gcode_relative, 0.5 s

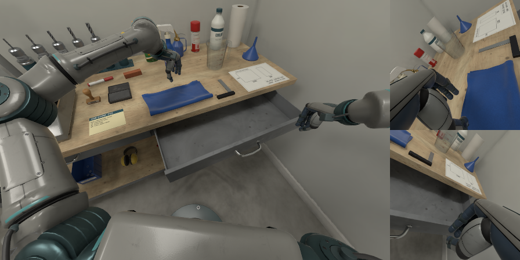R 455 -352 227, -1 -1 -100, 100 2 -1, 5, tips 15 37 122, 21 58 122, 4 58 123, -12 58 119, -28 60 108. L 662 154 271, 6 4 -100, -94 34 -4, 45, tips 15 -18 122, 21 -78 123, 4 -77 123, -12 -78 119, -28 -80 107. Camera 123 7 609, 58 6 -81, 10 -100 0

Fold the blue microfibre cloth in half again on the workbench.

T1 G91 G1 X0.0 Y0.0 Z0.0 A0.0 B0.0 C0.0 S5.8
T2 G91 G1 X21.6 Y-53.0 Z-10.0 A1.3 B1.3 C-20.1 S44.7
